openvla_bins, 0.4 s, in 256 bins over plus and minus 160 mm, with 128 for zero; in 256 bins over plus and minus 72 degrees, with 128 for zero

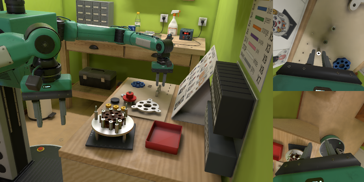R -222 77 584, -6 91 41, -96 6 -28, 46. L 132 -40 1235, -6 91 41, -100 -4 -7, 24. Camera 503, 6 -91 -41

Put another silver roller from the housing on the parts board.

128 128 128 128 128 128 107 127 100 110 128 129 128 55
